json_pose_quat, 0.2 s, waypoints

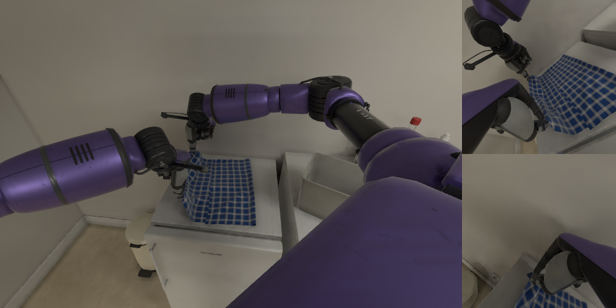R 964 -473 127, 10 11 -99, 79 -62 1, 0, tips 28 70 216, 29 95 218, 12 79 109, -18 75 98, -38 73 89. L 710 -269 137, 6 8 -100, -79 62 0, 0, tips 28 -70 215, 29 -95 217, 12 -79 110, -17 -75 98, -38 -73 89. Head -38 34. Camera 113 -55 731, 65 -51 -57, -61 -79 1
{"right": {"position": [0.964, -0.473, 0.127], "rotation": [0.028, -0.897, -0.436, -0.067], "gripper": 0.000, "thumb": [0.028, 0.070, 0.216], "index": [0.029, 0.095, 0.218], "middle": [0.012, 0.079, 0.109], "ring": [-0.018, 0.075, 0.098], "little": [-0.038, 0.073, 0.089]}, "left": {"position": [0.710, -0.269, 0.137], "rotation": [0.045, -0.436, 0.899, 0.021], "gripper": 0.000, "thumb": [0.028, -0.070, 0.215], "index": [0.029, -0.095, 0.217], "middle": [0.012, -0.079, 0.110], "ring": [-0.017, -0.075, 0.098], "little": [-0.038, -0.073, 0.089]}, "head": [-0.661, 0.593]}

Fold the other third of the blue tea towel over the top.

{"right": {"position": [0.955, -0.485, 0.139], "rotation": [0.038, -0.896, -0.436, -0.076], "thumb": [0.030, 0.096, 0.206], "index": [0.033, 0.071, 0.207], "middle": [0.011, 0.079, 0.110], "ring": [-0.017, 0.075, 0.098], "little": [-0.037, 0.072, 0.089]}, "left": {"position": [0.701, -0.282, 0.149], "rotation": [0.056, -0.436, 0.898, 0.027], "thumb": [0.029, -0.094, 0.206], "index": [0.033, -0.073, 0.208], "middle": [0.011, -0.079, 0.110], "ring": [-0.018, -0.075, 0.098], "little": [-0.038, -0.073, 0.090]}, "head": [-0.661, 0.590]}
